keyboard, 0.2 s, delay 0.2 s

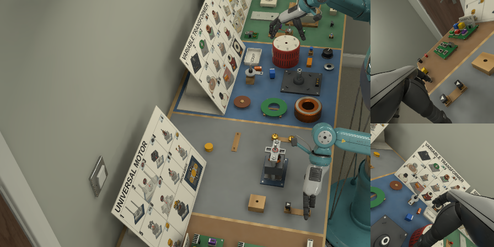R 271 1231 1597, 0 100 0, -97 0 26, 96, tips 15 -12 123, 21 106 124, 4 106 125. L 251 1358 930, 0 100 1, 28 -1 96, 70, tips 16 11 123, 15 -106 124, 6 -44 75. Base. Camera 2280, -7 72 69, 100 10 0

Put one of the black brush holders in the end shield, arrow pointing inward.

L> a1 f7 q1 x21 thumb 0 -9 0 index 0 9 0
